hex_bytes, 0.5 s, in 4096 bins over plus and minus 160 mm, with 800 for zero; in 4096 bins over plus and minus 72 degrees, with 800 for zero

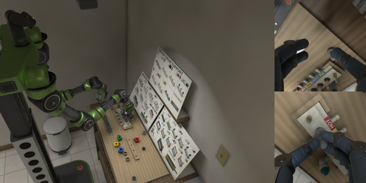R -37 1261 1174, -9 100 0, -99 -9 13, 3, tips 0 -9 145, 12 11 147, -12 11 146. L -244 1229 1334, 1 100 0, 54 0 84, 39, tips 0 29 146, 12 -27 146, -12 -27 146. Base. Camera 1353, 2 65 76, 100 -4 0

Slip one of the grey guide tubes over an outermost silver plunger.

7FE7F186880B7F27FEFFF800800800800800800800800800800800800800800800B0C800800800800800800800800800800800800
